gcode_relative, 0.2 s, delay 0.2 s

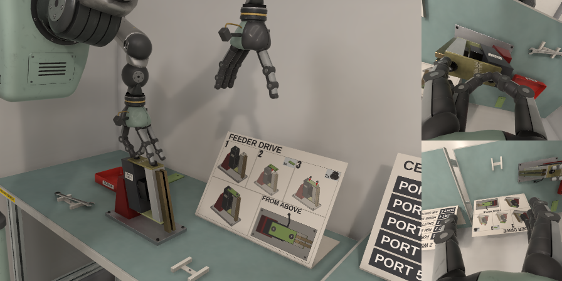R 401 -374 473, 0 0 -100, 0 100 0, 126, tips 0 -75 145, 23 74 147, 0 74 147, -23 74 147. L 333 -17 226, -1 0 -100, -31 95 0, 0, tips 0 8 143, 23 -78 145, 0 -5 144, -23 -84 143. Base. Camera -306 -938 598, 70 66 -28, 70 -71 6

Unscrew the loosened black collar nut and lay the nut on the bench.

T1 G91 G1 X-0.4 Y0.0 Z0.1
T2 G91 G1 X-0.3 Y0.0 Z0.1
M100 (base) 0.4 0.2 0.0
